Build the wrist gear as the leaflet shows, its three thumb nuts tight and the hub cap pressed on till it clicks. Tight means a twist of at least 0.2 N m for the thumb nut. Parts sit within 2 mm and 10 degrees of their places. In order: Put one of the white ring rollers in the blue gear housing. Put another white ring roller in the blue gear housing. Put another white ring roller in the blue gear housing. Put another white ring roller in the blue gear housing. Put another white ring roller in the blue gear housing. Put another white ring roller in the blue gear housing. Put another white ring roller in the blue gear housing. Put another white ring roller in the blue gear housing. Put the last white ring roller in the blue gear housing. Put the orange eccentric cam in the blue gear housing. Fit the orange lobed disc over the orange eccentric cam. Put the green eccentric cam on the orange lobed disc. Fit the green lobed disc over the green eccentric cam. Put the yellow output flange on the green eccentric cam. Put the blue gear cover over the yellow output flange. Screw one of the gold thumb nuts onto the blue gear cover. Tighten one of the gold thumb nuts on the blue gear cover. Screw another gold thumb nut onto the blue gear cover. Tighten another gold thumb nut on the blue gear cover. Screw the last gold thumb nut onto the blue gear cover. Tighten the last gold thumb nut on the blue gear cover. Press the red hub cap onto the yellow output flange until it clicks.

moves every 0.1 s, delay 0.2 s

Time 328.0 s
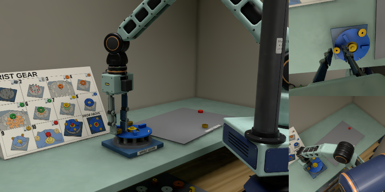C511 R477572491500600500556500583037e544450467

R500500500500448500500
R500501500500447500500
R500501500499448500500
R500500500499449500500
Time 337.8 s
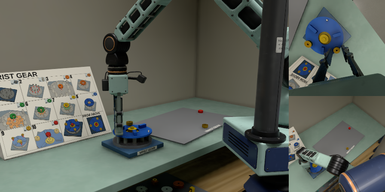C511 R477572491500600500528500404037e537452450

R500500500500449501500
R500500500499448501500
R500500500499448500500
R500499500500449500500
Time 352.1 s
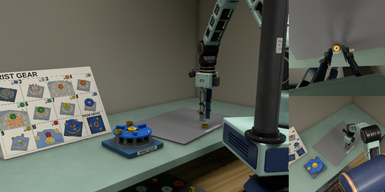C511 R564580553500600500558501581038e580446495

R500510498
R499509498
R499506499
R500503500
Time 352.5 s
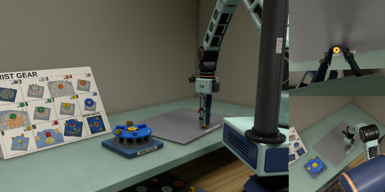C511 R564584553500600500558500581038e579448497

hold
R501501500500499500484
R500500500
hold
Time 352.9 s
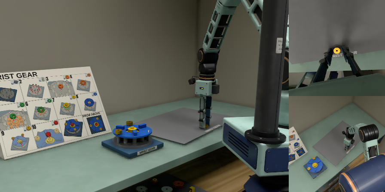C511 R564586553500600500558500582037e579448498

hold
hold
hold
R500500500500500500495
hold
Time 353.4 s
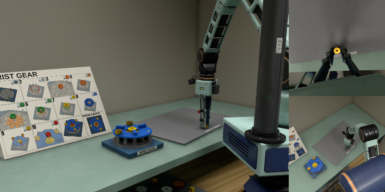C511 R564586553500600500558500582025e579448498

hold
hold
R501497500500499500500
R501493500500497500500
R499487499500492500500
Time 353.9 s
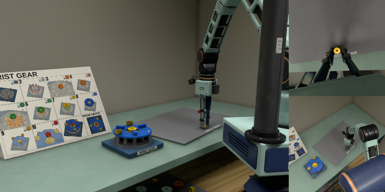C511 R564585553500600500557500582025e579448498

R497482497500488500500
R493479494500482500500
R490479491500477500500e502489485
R487480487499473499500
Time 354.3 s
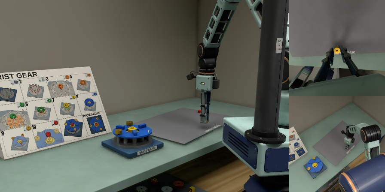C511 R562578552500600500541500591025e581444494

R484480484499469500500
R483483483500468500500
R483486482500469500500
R480489481499468500500
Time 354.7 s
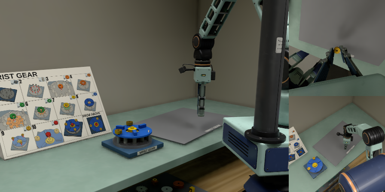C511 R556570545500600500497500600025e583440487

R479493481499468500500
R480497481500468500500
R480499480500469501500
R478499480499469501500
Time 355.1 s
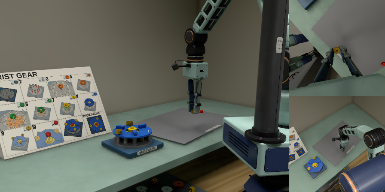C511 R548566538501600500455500589025e583438483

R477499480499468500500
R478500480500468500500
R479500480500468501500
R479500481500469501500
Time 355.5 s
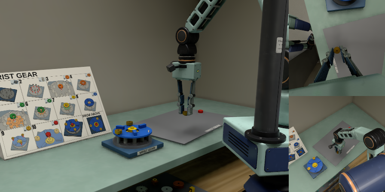C511 R538566529501600500418501557025e583437481

R478499481500468500500
R478499481499468500500
R478499481499468501500
R478500481500468501500
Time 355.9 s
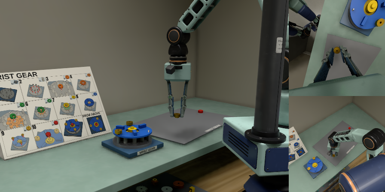C511 R528566519501600500400501506025e581437481

R478501481500467501500
R479501481500468500500
R481500482500469500500e492503501
R481499481500468501500
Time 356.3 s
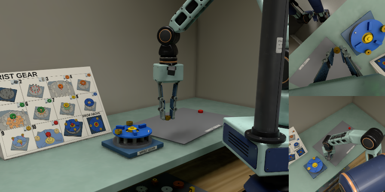C511 R519566512500600500407500462025e579438482

R481499481499468501500
R481499482500469500500
R481500481500470500500
R483502482500473500500
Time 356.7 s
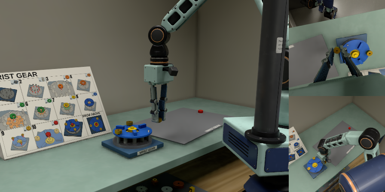C511 R511566504500600500436500423025e576440483

R487504487500479500500e495509514
R491506492499487501500
R495507496499494501500e499508512
R498506498
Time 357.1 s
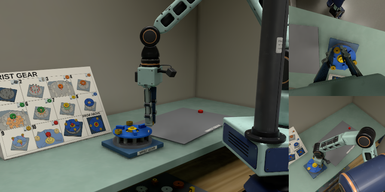C511 R504567497500600500469500405025e573443487

R500504500e501505507
hold
hold
hold
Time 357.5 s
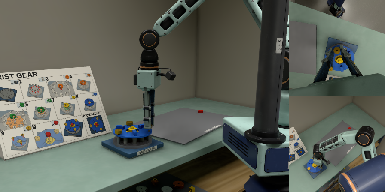C511 R503569496500600499472499404025e573446492

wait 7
R500501500
R499503501
R499503500
R499502500
R500502500
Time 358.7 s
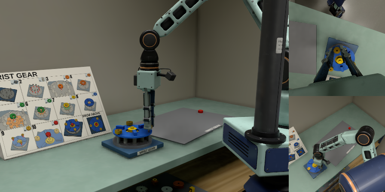C511 R503570496500600499472499404025e573446492

R500503500
hold
hold
R499500500
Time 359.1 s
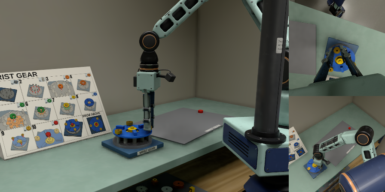C511 R503571496500600499472499404025e572446493

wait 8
R499501500500507500500
R499501500500517500500
R499501500500527500500
R499502500500535500500
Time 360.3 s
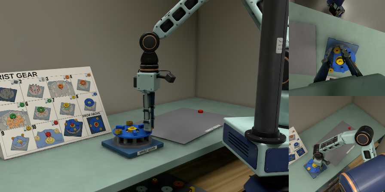C511 R503571496500600499468499405025e572446492

R499502500501540500500
R499502500500540500500
R499502501500540500500
R499502501500540500500
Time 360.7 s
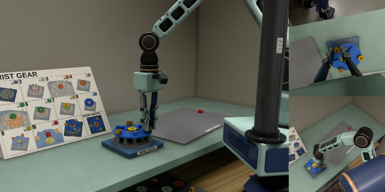C511 R503571496500600500427500432025e570444488

R499502501500540500500
R499502501500539499500
R499502501500540499500
R500502501501540500500
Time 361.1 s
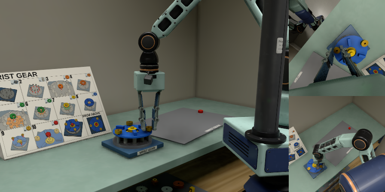C511 R503571496500600499401500486025e567443483

R500502501501540500500
R500502501500539500500
R500501501500540500500
R499501501500541499500
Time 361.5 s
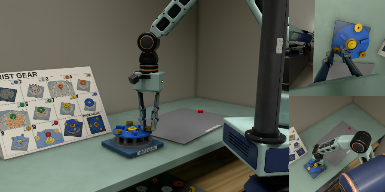C511 R503571496500600500410500544025e565442479

R500501501500540499500
R500501501500540500500
R500501501500540500500
R500501501500539500500
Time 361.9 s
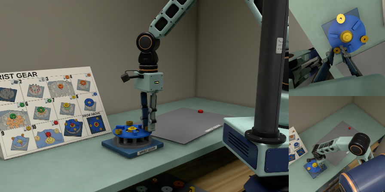C511 R503571496500600499458501591025e562441474

R500501501500540500500
R500501502500540499500
R500501502500539499500
R500501502501539500500
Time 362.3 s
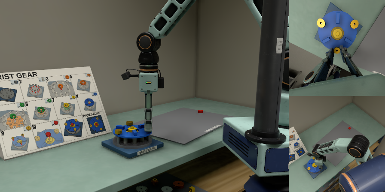C511 R503571497500600499510501599025e561441471

R501501501501540500500e493499488
R501501501500540500500
R501501501500539500500
R501501501500538499500
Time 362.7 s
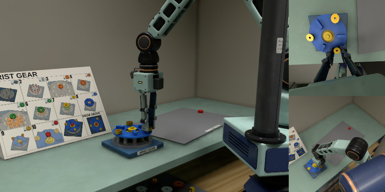C511 R503571497500600499565501576025e558440467

R501501501500539499500
R501501501501539500500
R501501501501540500500
R501501501500540499500
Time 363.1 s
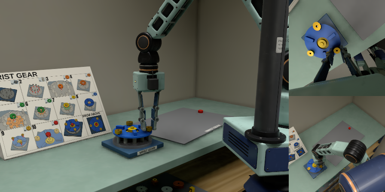C511 R503571497500600499596500526025e556440464

R501501501500539499500
R501501501501539500500
R501501501501539500500
R501500501500539499500
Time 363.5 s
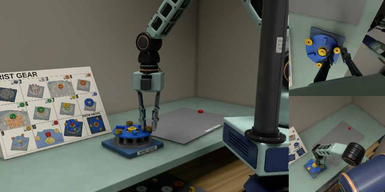C511 R503571497500600499594500467025e554441460

R501500501500539499500
R501500501500539500500
R501500500500539500500
R501500500501539499500e492504486
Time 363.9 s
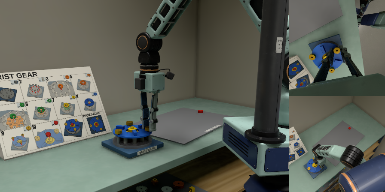C511 R503571497500600499558500419025e552441456

R500500500501540499500
R500500500500539499500
R500500500500539500500
R500500500500538500500
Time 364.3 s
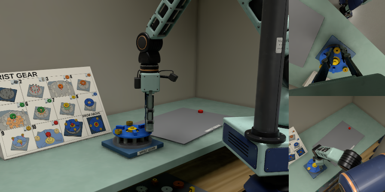C511 R503571496500600500502500400025e550442451

R500500500500531500500
R499500500500521500500
R499500500500512500500
hold
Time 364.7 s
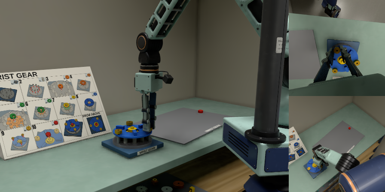C511 R503571496500600500450499414025e547444447

hold
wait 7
R500501500500500500515
R500501500500500500512
hold
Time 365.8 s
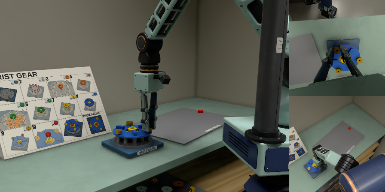C511 R503571496500600500441500420025e547444446

R500500500
hold
R500500501500494500500
R499500501500486500500
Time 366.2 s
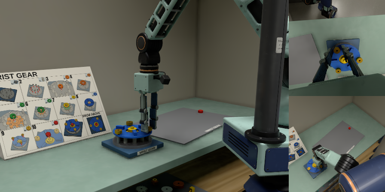C511 R503572496500600500441500420037e547444446

R499500501500476500500
R500500500500465500500
R500500500500457500500
R500499499500452500500
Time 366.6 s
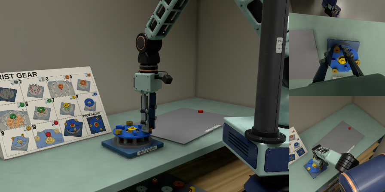C511 R503572497500600500466500406037e548443449

R500499499500448500500
R500500500500449500500
R500500500500448500500
R499500500500448501500
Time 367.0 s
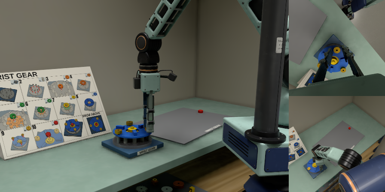C511 R503571496500600500529500404037e551442453

R500500500499448500500
R500500501499448500500
R499500501500448500500
R500500500500449500500e505499508
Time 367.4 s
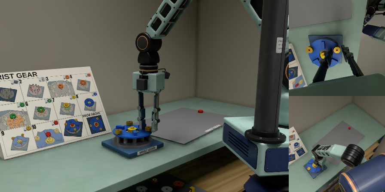C511 R503571496500600500589500454037e554441459

R501500499500449500500
R501500500500448500500
R500500500499448500500
R499500500499448500500
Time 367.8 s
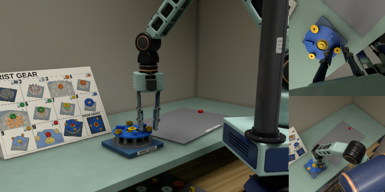C511 R503571496500600500595500531037e556440463

R500500500500449500500
R500500500500448500500
R500500500500448500500
R499500500500448500500
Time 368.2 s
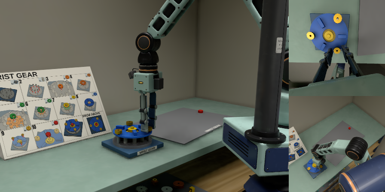C511 R503571497500600500544500590037e559440469

R500500500500448500500
R500500500499449500500
R501501500499448500500e505502510
R501501501500449501500
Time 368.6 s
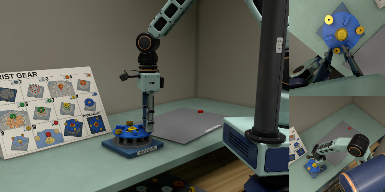C511 R502571497500600500467500594037e562441474

R500500500500449501500
R500500500500448500500
R499500500500447500500
R500500500500448500500
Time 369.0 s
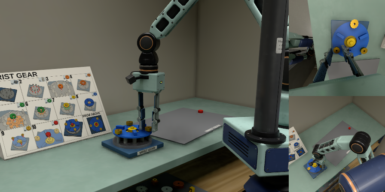C511 R503571497500600500406500533037e565442480

R500500500500449500500
R500501500500449500500
R500501500500449500500
R500500500500449500500
